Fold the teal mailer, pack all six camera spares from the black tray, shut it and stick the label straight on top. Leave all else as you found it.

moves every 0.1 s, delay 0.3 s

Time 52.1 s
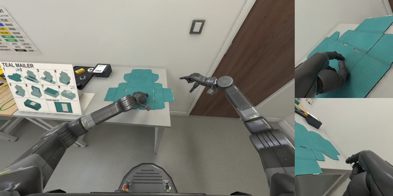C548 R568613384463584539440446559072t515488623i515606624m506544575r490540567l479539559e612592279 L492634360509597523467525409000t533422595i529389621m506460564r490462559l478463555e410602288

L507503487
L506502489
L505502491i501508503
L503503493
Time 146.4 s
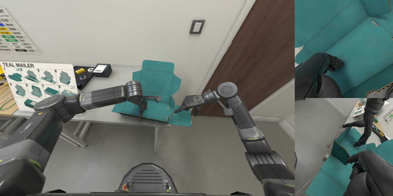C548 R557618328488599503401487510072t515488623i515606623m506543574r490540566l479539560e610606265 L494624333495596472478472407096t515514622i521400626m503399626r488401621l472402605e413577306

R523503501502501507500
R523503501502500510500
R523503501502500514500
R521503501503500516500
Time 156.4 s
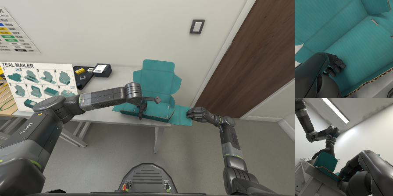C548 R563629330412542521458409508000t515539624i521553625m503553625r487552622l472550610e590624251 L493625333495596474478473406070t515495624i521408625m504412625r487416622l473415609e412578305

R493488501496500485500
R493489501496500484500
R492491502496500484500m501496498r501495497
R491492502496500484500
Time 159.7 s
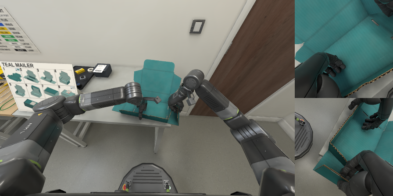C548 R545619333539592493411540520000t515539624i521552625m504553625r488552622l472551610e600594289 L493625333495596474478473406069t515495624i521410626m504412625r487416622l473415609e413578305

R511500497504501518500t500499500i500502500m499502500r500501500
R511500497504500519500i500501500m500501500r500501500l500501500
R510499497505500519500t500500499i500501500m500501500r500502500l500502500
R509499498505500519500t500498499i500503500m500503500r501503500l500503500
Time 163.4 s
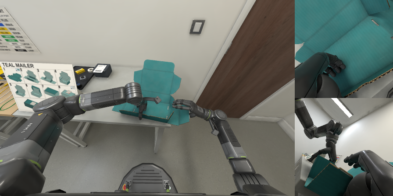C548 R544622334413545521456411510096t514489623i521605625m504605625r487606622l473601604e597621249 L493625333495596474478473406069t515495624i521410626m504412625r487416622l473415609e412578305

R492482501499500498500
R491483501499500497500t501505502
R489484502499500496500t501507502
R486486503499500495500t501504502i500498501m500498500r500498500l499501499
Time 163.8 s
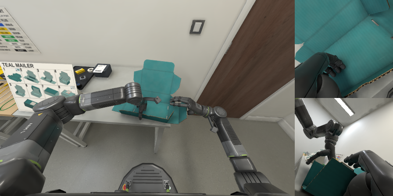C548 R540615334415548521453412510096t515484622i521605625m504605625r487606622l473601604e598620251 L493625333495596474479473406069t515495624i521410626m504412625r487416622l473415609e412578305

R483489503499500495500t500509503i500497501r500494500l499499501
R482493504499500494500t500516504i500493502m500496500
R482497504498500494500t501526505i500488503m500494501
R483499504498500494500t501537503i499483503m500491501
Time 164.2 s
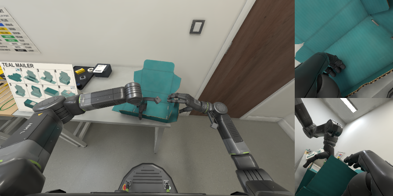C548 R536611335418553520448415511096t515487623i521603625m504604625r487605622l473600605e600618252 L493625333495596474479473406069t515496624i521410626m504412625r487416622l473415609e412578305

R488499503499501496500t501525502i499490502m500495501
Rt501516501i500492500m500496500r500496500l500497501
R498499500t500508500i500492500r500495500l500496502
Rt500500499i500496500m500501499
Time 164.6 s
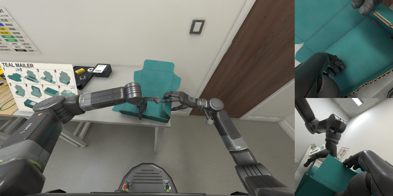C548 R530610337423561519441420513076t515504627i521594627m504596626r487600622l472600605e601617256 L493625333495596474479473406069t515495624i521410626m504412625r487416622l473415609e412578305

Rt500499500i500499500r500498500
Rt500499500r500497500l500498501
Ri500500499
R499501500
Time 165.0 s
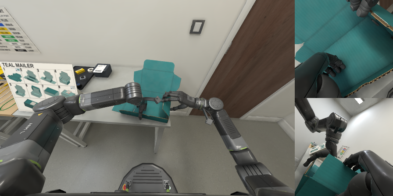C548 R530610337423561519440421514077t515502626i521593627m504596626r488595622l472596607e601617257 L493625333495596474479473406069t515495624i521410626m504412625r487416622l473415609e412578305

R499503500500500498500m500499500
R500506500499500495500
R500507499498499493500l500499500
R499508499498500492500
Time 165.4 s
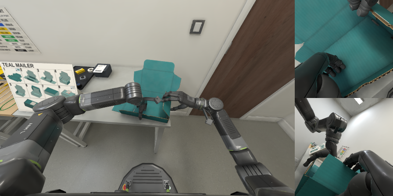C548 R530610337423561519440421514079t515501626i521593626m504597625r488593622l472594607e601617257 L493625333495596474479473406069t515495624i521410626m504412625r487416622l473415609e412578305

R498507500498500491500t501503500r500499500
R497505500498500490500t501505500i500498500
R497503501497500489500t501506500i500497501m500499500
R497502501497500489500t501507500i500496501m500498500r500498500
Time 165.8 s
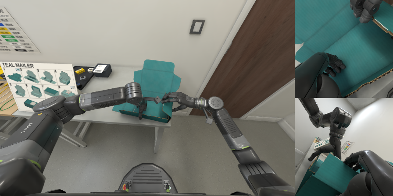C548 R531613337430569518433428515080t514500626i521594626m504596625r487594622l472593607e603615258 L493625333495596474479473406069t515495624i521410626m504412625r487416622l473415609e412578305

R496502501497500488500t501508500i500494501m500497500l500499501
R496502500497500488500t500508500i500493500r500498500
R496503500497500488500t500509500i500492500m500497500r500498500l500497501
R497504500497500488500t500510500i500490500m500496500r500497500l500496501
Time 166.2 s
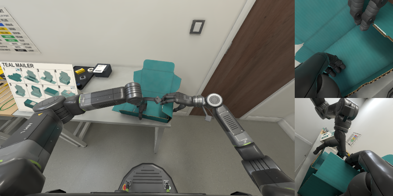C548 R530615337443581514421441518075t515504626i521593626m504594625r488593621l472594607e607610262 L493625333495596474479473406069t515495624i521410626m504412625r487416622l473415609e412578305

R497505500497500487500t500512500i499489501m500496500l500495502
R498506500496500486500t500512499i499488500m500496499r500496500l500495502
R499507500496500485500l501493502
R499508500496500485500t500511499i500486500m500497500r500495500l501493502
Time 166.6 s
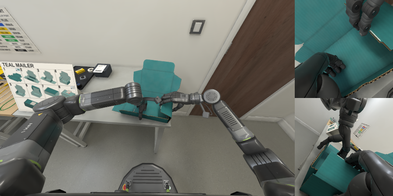C548 R529616337455588512414453519069t515507625i521592625m505590625r487592621l472593608e608606266 L493625333495596474478473406069t515495624i521410626m504412625r487416622l473415609e413578305

R498507500496500486500t500511499i500488500
R499508500495500487500t500513499i500486500m500495500r500496500l500491501
R500508499495500488500r500495500
R501508499496500491500m500497500 Lt500504500i499497500m500495500r500490500l500495500
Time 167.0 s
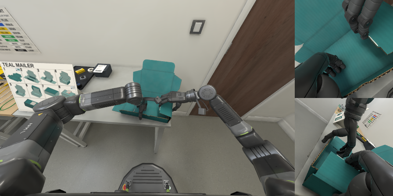C548 R529617337473596509406472521063t515510625i521589625m505587625r487590621l473592608e608602274 L493625333495596474478473406069t515495624i521410626m504412625r487416622l473415609e413578305

R502506499497500494500t500515498i500487500m500497500r500496500 Ll500490498
R502505499t500516498r500496500l500491501
Lt500502500i500497500m500497500l500497499
Li500497500l500499500
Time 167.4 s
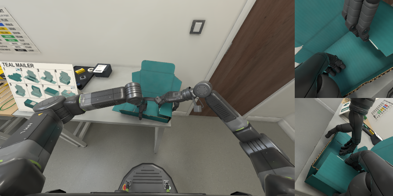C548 R529618337484598507404483522059t515511625i521586625m505583625r487587621l472589608e607600277 L494625333495596474478473406072t515496624i521410626m504410625r487411622l472411609e413578305

Lm500497500
L498498498t500504500i500493499m500494500r500496500l500497499
L497487496t500503500i500492499m500493500
R502505499 L495474496i500493499m500494500
L495466496i500499500m500499500e496481504
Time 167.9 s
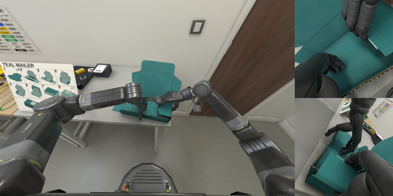C548 R529618337485599507404484522058t515511625i521586625m505582625r487587621l472587608e607599278 L494625333495596474478473406076t515499624i521409626m504408625r487407622l472405607e413578305

L492466498499500500500i500502500m500502500e493480503
L489470503499500499500
L485475508498500497500
L481477513497500495500
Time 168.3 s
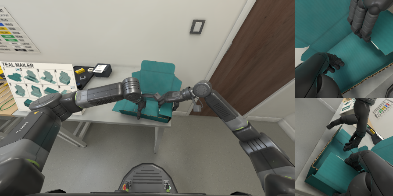C548 R529618337485599507404484522058t515511625i521585625m505582625r487587621l473587608e607599278 L492617331494596472479472406087t515502624i521401625m504401625r487403622l472403606e412574305

L477477518497500494500
L475478521497501493500
L474480524496501493500
L474482526496500493500
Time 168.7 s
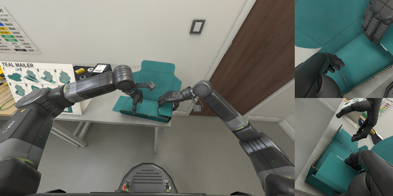C548 R529618337485599507404484522058t515511625i521585625m505582625r487587621l473587608e607599278 L486606334498595470478470407084t515503624i521403625m504403625r487403622l472403606e406568304

L475484528497500494500
Ri499488499r501496500l500494501 L477486528498500495500
L481488528498500496500
L485490527
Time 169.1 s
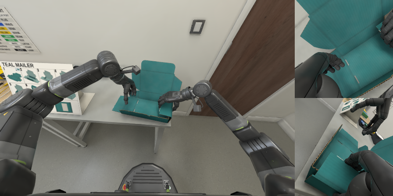C548 R529618337485599507404484522058t515511625i521585625m505582625r487587621l473587608e607599278 L475597344508593465474468409084t515503624i521403625m504403625r487403622l472403606e398565300

L488491530
L489493533
L490494535
L492495534
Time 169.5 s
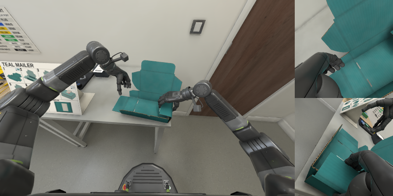C548 R529618337486599507404484522057t515510625i521584625m505582625r488586621l473586608e607599278 L468593355512592463472467410084t515503624i521403625m504403625r487403622l472403606e400563301

L498497529e518490511
L507499524
L518503516
L529506509
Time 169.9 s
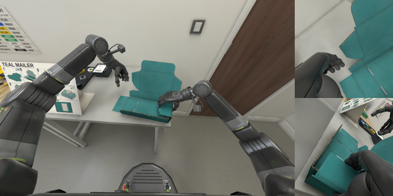C548 R529618337486599507404484522057t515510625i521584625m505582625r488586621l473586608e607599278 L464591367512592462472467410084t515503624i521403625m504403625r487403622l472403606e405561305

Rt500517498i500490500r500497500l499495501 L535507500
L534506492
L526504490
L513502493
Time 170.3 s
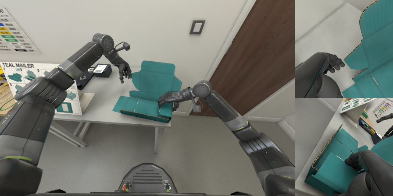C548 R529619337486599507404484522057t515510625i521584625m505582625r488586621l473587608e607599278 L470593375512592462472467410084t515503624i521403625m504403625r487403622l472403606e413560309

hold
hold
hold
hold
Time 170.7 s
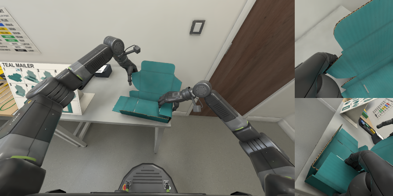C548 R529619337486599507404484522057t515511624i521584625m505582625r488586621l472587608e607599278 L480595372512592463472467410084t515503624i521403625m504403625r487403622l472403606e417561311

hold
hold
L501499500
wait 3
R501504499 L500499496
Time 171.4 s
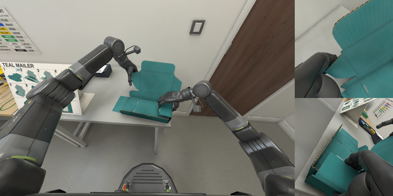C548 R529619337486599507404484522057t515511624i521584625m505582625r488586621l472587608e607599278 L480595373512592463472467410084t515503624i521403625m504403625r487403622l472403606e418561311

R501503499 L499498494
R500502499 L498498491
R500501500 L498498490
L497499489
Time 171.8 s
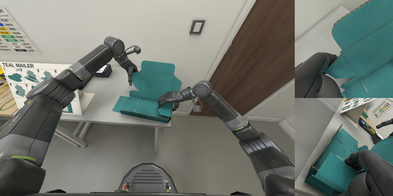C548 R529619337486599507404485522057t515511624i521584625m505582625r488586621l472587608e607599278 L480595372512592463472467410084t515503624i521403625m504403625r487403622l472403606e417562310

R501501499498500500500 L497499489i500501501
L497498488
L497498487
L497498488
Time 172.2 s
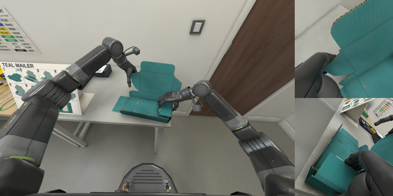C548 R529619337486599506404485522057t515510624i521584625m505582625r488586621l472586608e607599278 L479595368512592463472467410084t515503624i521403625m504403625r487403622l472403606e414562309

L497499489
L497499490
Rt502517499i500491500l500496501 L498499491e493498497
L499498492i500500499
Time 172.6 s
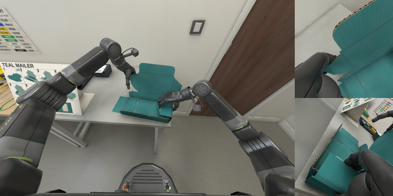C548 R529619337487599506403486522057t514510624i521583625m505581625r488586622l472586608e607599278 L478594364512592463472467410084t515503624i521404626m504403625r487403622l472403606e411563307

L499498494
hold
Li500501500
hold
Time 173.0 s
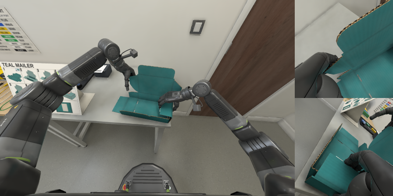C548 R529619337487599506403486522057t514510625i522583625m505581625r488586622l473586608e607599278 L477594360512592463472467410084t515503624i521403625m504403625r487403622l472403606e407563306

Li500501501
hold
R499501499
R500502499499500500500 Li500502500
R500504499499500499500 L500499498
R500506499498500499500t503518499r499497500l499496501
R500508499498500499500
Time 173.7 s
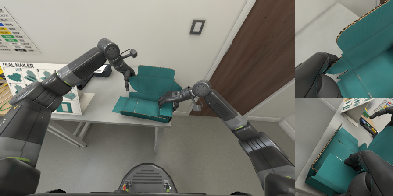C548 R529619337487599506403486522057t514510625i522583625m505581625r488586622l473586608e607599278 L477594360512592463472467410084t515503624i521403625m504403625r487403622l472403606e407563306

R501509500498499498500 Li500501501
R501509500
R501508500499500498500t501516497i499488499m500495499r500497499l499495501
R501508499499500498500r500497499l499492501
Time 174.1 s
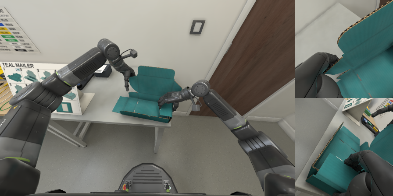C548 R530621337490599504403489521054t515513625i522583625m505581625r487585622l473586608e606599279 L477594360512592463472467410084t515503624i521404625m504403625r487403622l472403606e407563306

R502508500498500498500t500515498i499488499m500495500r500496500l499491501 Li500501500
R502507500498500498500
R502506500m500499500r500496500
R501505499t501516498i499491499m500498500r500496499l500492501
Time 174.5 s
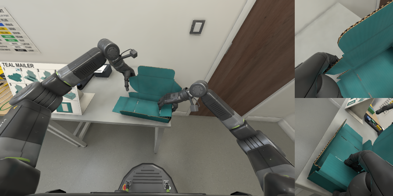C548 R530623337493600504402492520049t516516624i521580625m505578624r487583621l472584608e606599280 L477594360512592463472467410084t515503624i521404626m504403625r487403622l472403606e407563306

R501505499499500500500
hold
Li500501499
hold
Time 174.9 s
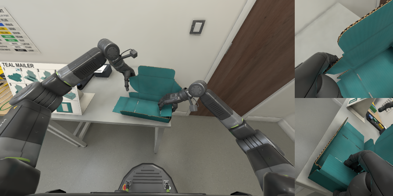C548 R530624338494600504402494520045t515516624i521578625m505576625r487580621l473582608e605599280 L477594360512592463472467410084t515503624i521404626m504403625r487403622l472403606e408563306

hold
R503503499t500519497i500491499m500498499r500497500
R504503499t501530492i500484497m500495498r501495500 Li500502501
R505503499t502533491i500483497m500494498
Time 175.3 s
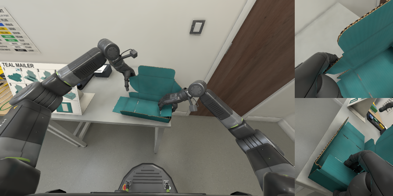C548 R530624338495600504402494519045t516517624i521577625m505575625r487580621l473582609e605599280 L477594360512592463472467410084t515503624i521403625m504403625r487403622l472403606e408563306

R505502499t502534490i499481497m500493499r501495499l499495501
R505501500499500501500r500494499
R506501500
R505501500t502531491
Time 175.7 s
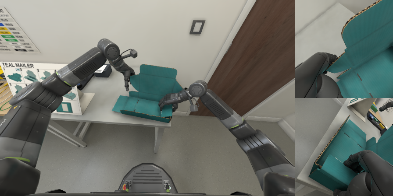C548 R531624338495600503402495519039t516520624i521575625m505572624r488578621l473582609e606599280 L477594360512592463472467410084t515503624i521404625m504403625r487403622l472403606e407563306

R503499499t502523493i500482496m500491498r500493499l500496500 Li499500500
R501498499
R501497499
Rt503522493i499487497r500494499l500495500 Li500499500
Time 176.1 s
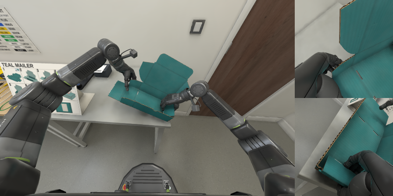C548 R533625337495600503402494519023t515531622i521570624m505568624r488575621l472579609e606598279 L477594360512592463472467410084t515503624i521405625m504403625r487403622l472403606e407563305

Li501499500
Ri499489498m500497499r500494499l500494500
hold
Li500501500
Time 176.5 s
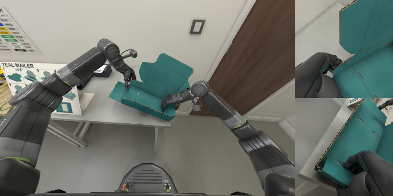C548 R533624338495600502402494519020t515530623i521566624m505564623r488571621l472576609e607598279 L477594360512592463472467410084t515503624i520404625m504403625r487403622l472403606e407563306

Rr501494499l500494500
hold
hold
Li500502500
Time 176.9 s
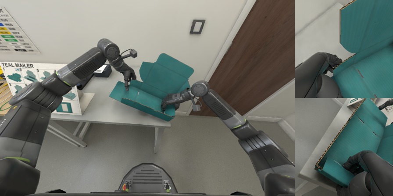C548 R533624338495600502402494519020t515530623i521566624m505564623r487570621l472575609e606598279 L477594360512592463472467410085t515503624i521403625m504403625r487403622l472403606e407563306

hold
R500499499
Rr500494498 Li500501501
R501499499500500500500
hold
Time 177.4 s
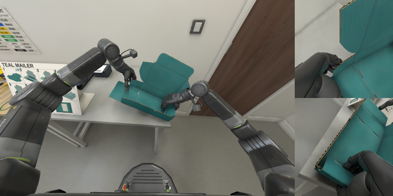C548 R533624338495600503402494519020t515530623i521565624m505564623r488569621l472574609e606598279 L477594360512592463472467410084t515503624i521404625m504403625r487403622l472403606e407563306

Li499502500
hold
R499499499 L497498501
R498500499500501498500 L492496503
R496500500499501495500 L487493505
R495501500499500494500i500490498l501494499 L484492506
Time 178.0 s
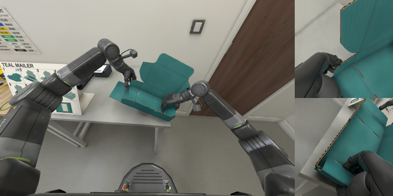C548 R534624337495600503402494518020t515530623i521565624m505564623r488569621l472574609e607598279 L477594360512592463472467410084t515503624i521404625m504403625r487403622l472403606e407563306

R495501500499500493500 L483493505
R496502499499500492500 L483495503
R495502500499500492500 L483497500i501500500
R494502500499500492500 L484498497i501499500
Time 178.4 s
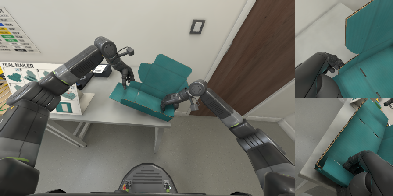C548 R533625338500600502402500519020t516530623i521565624m505564623r488569621l472573609e605598281 L473592362512592463472467410084t515503624i520404625m504403625r487403622l472403606e406562305

R494502500499500491500t500523492r500494498l501495500 L484500494
R494502500500499491500 L485501491i500499500
R495502500500499491500 L486502488
R495502500499500492500 L490502486
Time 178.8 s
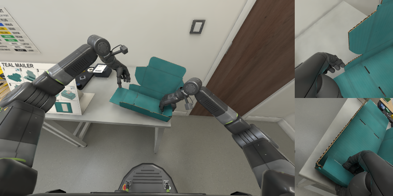C548 R531626338513599500402512518020t516529623i521565624m505563623r488569621l472572609e601596286 L466591362512592463472467410084t515503624i521404625m504403625r487403622l472403606e402562302

R496502500499500493500 L496504485500500501500
R496502500499500494500i499492499 L503505484501500502500
R496502500500500495500 L510508482502499505500
R497503500500500496500 L516510480503498508500
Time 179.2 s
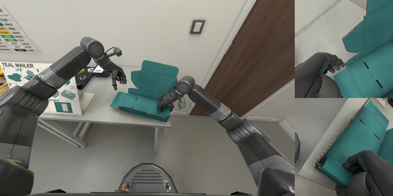C548 R530627338525597499405525518020t516529623i521565624m505563623r487568621l472571609e596595291 L461592358512592463472467410084t515503624i521404625m504403625r487403622l472403606e397563299

R498502499500500497500 L520513478504497509500
R500502499 L523514477505498509500
L524516476504498508500e510501507
L523516477503498507500
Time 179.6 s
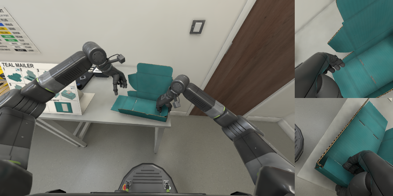C548 R529628339531595498407531517020t515529623i521564623m505563623r487568621l472571609e594594293 L464595352507594465475468409084t515503624i521404625m504403625r487403622l472403606e396564298

L521517479502499505500t500497500r500503500l500502501
L520518480t500491501i500504500m500502500
L520519481t500498500i500502500r500502500
L521520481t500495500i500503500m500502500r500501500
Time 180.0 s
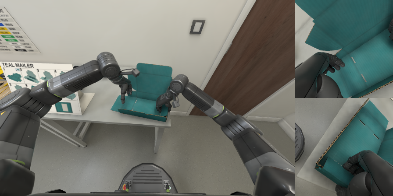C548 R529627339532595498407532517020t515529623i521564623m505563623r487568621l472571609e593594294 L474603343496596471483471406084t515502624i521404625m504403625r487403622l472403606e401566301

Rt500525492i500494500m500499500r501494498 L520521483t500503500i500501500m500502500
L517520487
L513519492
L510519497
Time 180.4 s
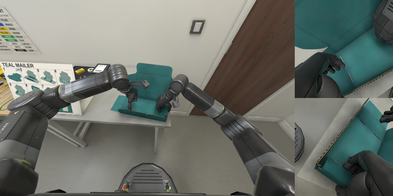C548 R529627339532595498407532517020t515529623i521564623m505563623r487568621l472571609e593594294 L482611335495596472483471406076t515497624i521407625m504405625r487406622l472405607e405571303

L507518502
L505515504
L502510503
L501504501
